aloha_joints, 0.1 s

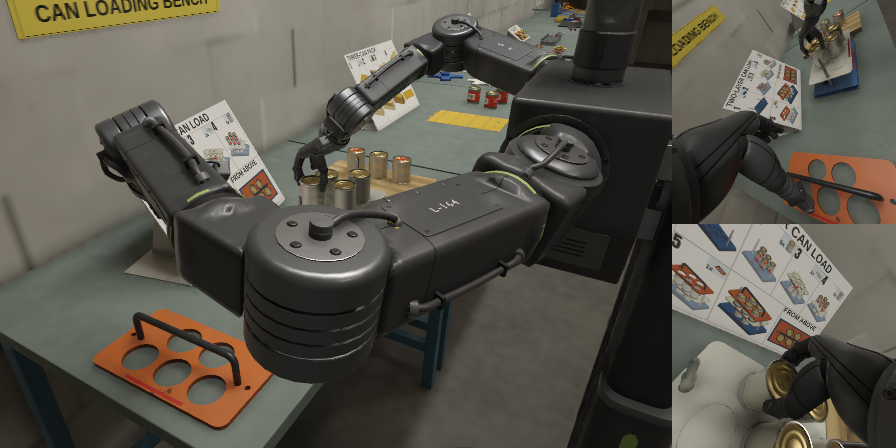R joints 104 29 -115 106 58 -70 97, 558 -87 150, 0 0 -100, 99 -17 0, 47, tips 13 9 105, 20 68 105, 5 69 105, -8 35 47, -18 35 43. L joints 105 76 -99 102 110 -61 -26, 502 325 242, 0 0 -100, -67 74 0, 81, tips 13 10 103, 18 -89 104, 3 -90 105, -11 -90 102, -24 -88 86. Torso joints 757. Base. Camera 24 726 587, 44 -76 -49, -87 -50 -1
[1.840, 1.332, -1.724, 1.772, 1.924, -1.071, -0.458, 1.00, 0.013, 0.010, 0.103, 0.018, -0.089, 0.104, 0.003, -0.090, 0.105, -0.011, -0.090, 0.102, -0.024, -0.088, 0.086, 1.816, 0.511, -2.001, 1.844, 1.006, -1.215, 1.686, 0.58, 0.013, 0.009, 0.105, 0.020, 0.068, 0.105, 0.005, 0.069, 0.105, -0.008, 0.035, 0.047, -0.018, 0.035, 0.043, 0.757, 0.000, 0.000, 0.000]

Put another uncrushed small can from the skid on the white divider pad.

[1.840, 1.332, -1.724, 1.772, 1.924, -1.071, -0.458, 1.00, 0.013, 0.010, 0.103, 0.018, -0.089, 0.104, 0.003, -0.089, 0.105, -0.011, -0.090, 0.102, -0.024, -0.088, 0.086, 1.810, 0.510, -2.003, 1.834, 1.002, -1.209, 1.683, 0.40, 0.015, 0.043, 0.096, 0.018, 0.050, 0.102, 0.005, 0.051, 0.100, -0.008, 0.034, 0.048, -0.018, 0.035, 0.042, 0.757, 0.000, 0.000, 0.000]
